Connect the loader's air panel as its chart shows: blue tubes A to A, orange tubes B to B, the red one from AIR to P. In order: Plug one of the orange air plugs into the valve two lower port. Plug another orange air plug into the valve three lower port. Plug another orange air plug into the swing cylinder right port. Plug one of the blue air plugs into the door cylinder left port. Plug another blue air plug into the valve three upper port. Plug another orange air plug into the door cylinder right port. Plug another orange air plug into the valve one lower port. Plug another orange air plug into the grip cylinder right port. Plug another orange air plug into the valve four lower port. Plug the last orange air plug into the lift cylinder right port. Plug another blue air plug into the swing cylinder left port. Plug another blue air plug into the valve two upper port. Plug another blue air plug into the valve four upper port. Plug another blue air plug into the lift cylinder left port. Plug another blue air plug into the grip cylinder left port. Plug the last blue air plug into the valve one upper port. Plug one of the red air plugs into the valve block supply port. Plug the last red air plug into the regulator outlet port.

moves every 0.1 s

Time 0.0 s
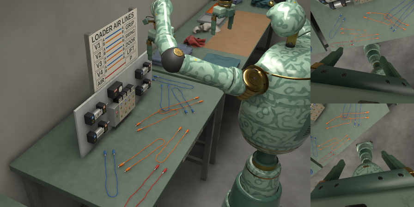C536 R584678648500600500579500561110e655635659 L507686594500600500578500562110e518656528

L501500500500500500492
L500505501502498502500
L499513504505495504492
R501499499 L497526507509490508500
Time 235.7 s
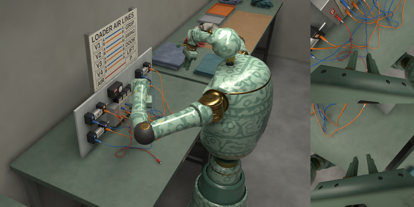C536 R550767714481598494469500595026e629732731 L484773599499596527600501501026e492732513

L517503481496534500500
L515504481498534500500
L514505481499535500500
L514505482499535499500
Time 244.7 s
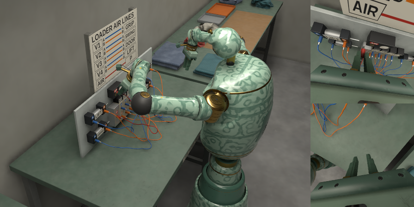C536 R550767714481598494469500595026e629732731 L456748613449582526545499589011e489704527

L500500500
hold
hold
hold
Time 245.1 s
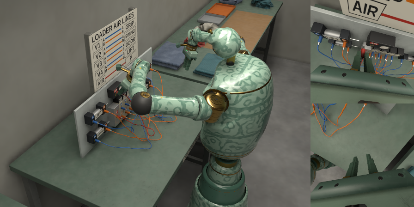C536 R550767714481598494469500595026e629732731 L456748613449582526545500589011e489704527

L501504504
L502509508
L504514512
L505516514
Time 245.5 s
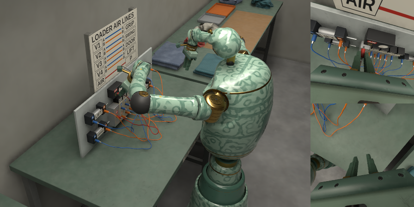C536 R550767714481598494469500595026e629732731 L457753617448582526545500589011e488705530

L504516514
L503515513
L500510510
L497505507
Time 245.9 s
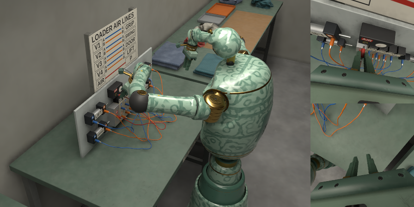C536 R550767714481598494469500595026e629732731 L457758622448582526545500589011e486708535

L495501505
L494500503
L493500503
L493500504
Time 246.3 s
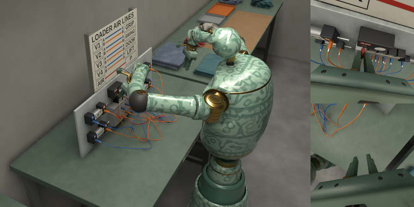C536 R550767714481598494469500595026e629732731 L455759623449582526545500589011e486709537

L491499504
L489499505
L490500505
L491500504
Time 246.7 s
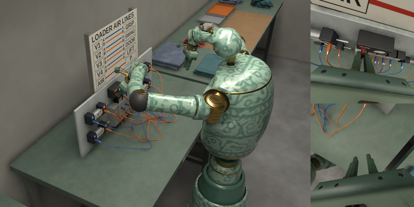C536 R550767714480598494469500595026e629732731 L453758624450582526545500589011e486709539

hold
hold
hold
hold
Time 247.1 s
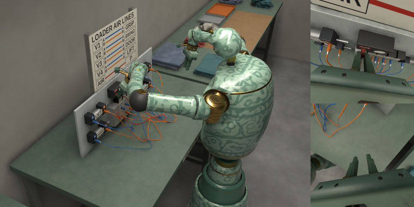C536 R550767714480598494469500595026e629732731 L453758624450583526545500589011e486709539

hold
L498499501
L502499499
L503499499
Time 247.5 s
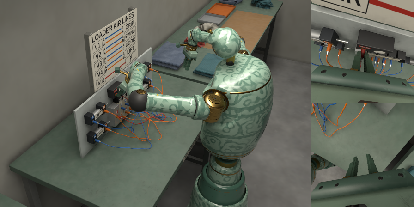C536 R549767714481598494469500595026e629732731 L453759624449582526545500589011e485709539

hold
hold
hold
hold
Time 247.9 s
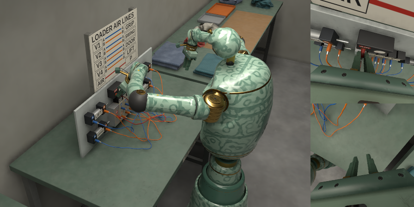C536 R549767714481598494469500595026e629732731 L453759624448581526545500589011e485709538

hold
L502499499500501500511
hold
L502499499500500500500
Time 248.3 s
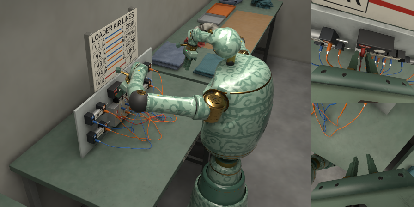C536 R550767714481598494469500595026e629732731 L454758624448581527545500589022e486709538

L504495498
L509488495
L519480488500501500500e506483488
L528475481499502500500
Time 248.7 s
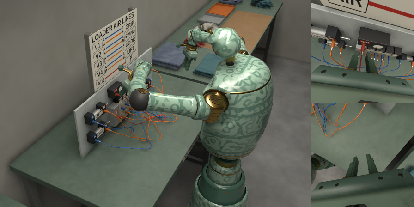C536 R550767714481598494469500595026e629732731 L459753621448581527546500589022e487705535

L533481470499505499500
L535492460498509498518
L529504451497515497500
L520511446497519496500
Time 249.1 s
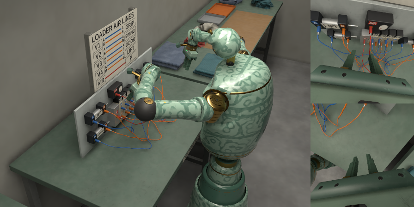C536 R550767714480598494469500595026e629732731 L472750603455583533560501580040e492705517

L514513448497520496500
L512512453497518496500
L511509464497513497500
L509506476498509498500
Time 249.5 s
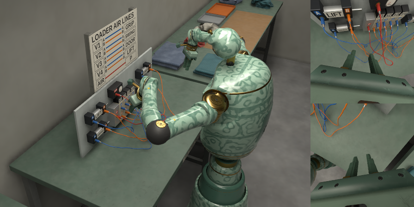C536 R550767714480598494469500595026e629732731 L477755586467586539577500564040e504714495

L506504487
hold
hold
hold
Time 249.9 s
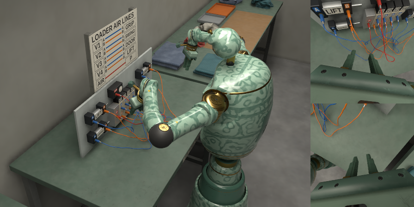C536 R550767714481598494469500595026e629732731 L477756584469587539578500562040e507716491

hold
hold
hold
hold
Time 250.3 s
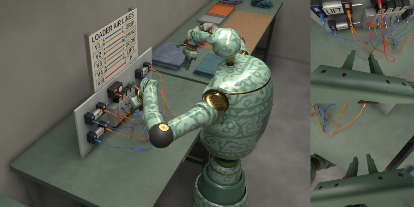C536 R550767714481598494469500595026e629732731 L477756583469587539578500562040e507716492

hold
hold
hold
hold
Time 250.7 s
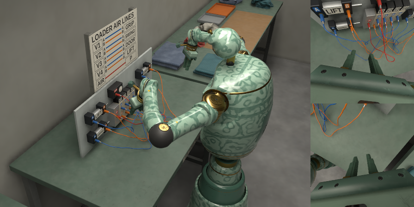C536 R550767714481598494469500595026e629732731 L477756584469587539578500562040e507716492

done
